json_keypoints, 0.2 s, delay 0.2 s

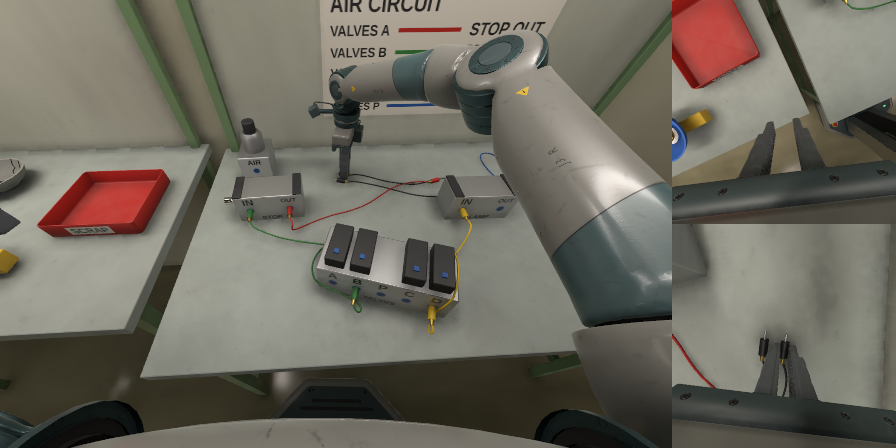R 752 -14 812, 0 0 -100, 97 -23 0, 13. L 344 478 1057, 0 0 -100, -24 -97 0, 29. Base. Camera 131 4 1319, 63 1 -77, 2 -100 0
{"right": {"points": [751.6, -14.0, 932.4, 736.1, -10.4, 812.3, 767.9, -17.9, 812.4]}, "left": {"points": [344.8, 478.0, 1177.4, 338.5, 453.6, 1057.5, 350.3, 501.7, 1057.3]}, "base": [0.0, 0.0, 0.000]}

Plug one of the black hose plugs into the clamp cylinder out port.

{"right": {"points": [752.2, -14.9, 944.5, 742.5, -12.3, 824.5, 762.0, -16.8, 824.5]}, "left": {"points": [344.8, 477.8, 1177.5, 338.6, 453.4, 1057.6, 350.4, 501.5, 1057.4]}, "base": [0.1, 0.1, 0.000]}
